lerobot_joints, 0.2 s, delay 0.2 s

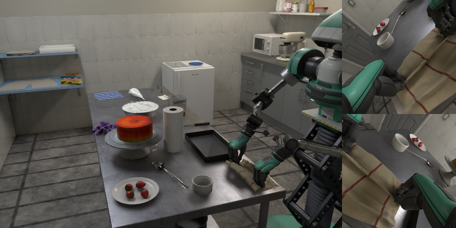R joints 37 26 -60 94 16 -66 49, 501 -39 862, 0 0 -100, 98 18 0, 0, tips 15 44 124, 22 53 126, 2 47 125, -12 47 122, -28 49 109. L joints 15 27 -27 101 20 -64 17, 498 158 863, 0 0 -100, -97 23 0, 0, tips 14 -41 125, 22 -50 126, 2 -49 125, -12 -47 122, -28 -49 110. Torso joints 356. Base. Camera 1200 1125 1594, -28 -90 -34, -95 30 -1
{"right_j1.pos": 37.4, "right_j2.pos": 26.2, "right_j3.pos": -59.8, "right_j4.pos": 94.5, "right_j5.pos": 16.2, "right_j6.pos": -65.9, "right_j7.pos": 48.8, "right_grip.pos": 0, "right_thumb_x.pos": 14.8, "right_thumb_y.pos": 44.2, "right_thumb_z.pos": 124.0, "right_index_x.pos": 21.9, "right_index_y.pos": 52.9, "right_index_z.pos": 126.4, "right_middle_x.pos": 2.2, "right_middle_y.pos": 47.1, "right_middle_z.pos": 125.1, "right_ring_x.pos": -12.2, "right_ring_y.pos": 46.7, "right_ring_z.pos": 122.0, "right_little_x.pos": -28.0, "right_little_y.pos": 48.8, "right_little_z.pos": 109.4, "left_j1.pos": 15.2, "left_j2.pos": 27.3, "left_j3.pos": -26.8, "left_j4.pos": 101.1, "left_j5.pos": 20.1, "left_j6.pos": -64.4, "left_j7.pos": 17.2, "left_grip.pos": 0, "left_thumb_x.pos": 13.6, "left_thumb_y.pos": -41.0, "left_thumb_z.pos": 124.9, "left_index_x.pos": 22.1, "left_index_y.pos": -50.4, "left_index_z.pos": 125.7, "left_middle_x.pos": 2.3, "left_middle_y.pos": -49.0, "left_middle_z.pos": 124.5, "left_ring_x.pos": -12.4, "left_ring_y.pos": -47.1, "left_ring_z.pos": 121.7, "left_little_x.pos": -27.6, "left_little_y.pos": -49.0, "left_little_z.pos": 109.7, "t1.pos": 355.6, "forward.pos": 0.0, "left.pos": 0.0, "turn_left.pos": 0.0}

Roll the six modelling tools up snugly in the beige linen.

{"right_j1.pos": 36.6, "right_j2.pos": 26.3, "right_j3.pos": -60.1, "right_j4.pos": 94.5, "right_j5.pos": 15.4, "right_j6.pos": -65.5, "right_j7.pos": 49.3, "right_grip.pos": 0, "right_thumb_x.pos": 19.2, "right_thumb_y.pos": 76.0, "right_thumb_z.pos": 106.4, "right_index_x.pos": 18.7, "right_index_y.pos": 31.7, "right_index_z.pos": 116.8, "right_middle_x.pos": 5.4, "right_middle_y.pos": 38.0, "right_middle_z.pos": 119.8, "right_ring_x.pos": -12.2, "right_ring_y.pos": 47.4, "right_ring_z.pos": 122.0, "right_little_x.pos": -27.9, "right_little_y.pos": 48.8, "right_little_z.pos": 109.4, "left_j1.pos": 14.0, "left_j2.pos": 27.4, "left_j3.pos": -26.9, "left_j4.pos": 101.1, "left_j5.pos": 19.4, "left_j6.pos": -63.3, "left_j7.pos": 17.4, "left_grip.pos": 0, "left_thumb_x.pos": 19.2, "left_thumb_y.pos": -76.8, "left_thumb_z.pos": 106.4, "left_index_x.pos": 18.4, "left_index_y.pos": -30.1, "left_index_z.pos": 115.6, "left_middle_x.pos": 4.6, "left_middle_y.pos": -40.8, "left_middle_z.pos": 120.1, "left_ring_x.pos": -12.5, "left_ring_y.pos": -47.1, "left_ring_z.pos": 121.7, "left_little_x.pos": -27.5, "left_little_y.pos": -49.0, "left_little_z.pos": 109.7, "t1.pos": 355.6, "forward.pos": 0.0, "left.pos": 0.1, "turn_left.pos": 0.0}
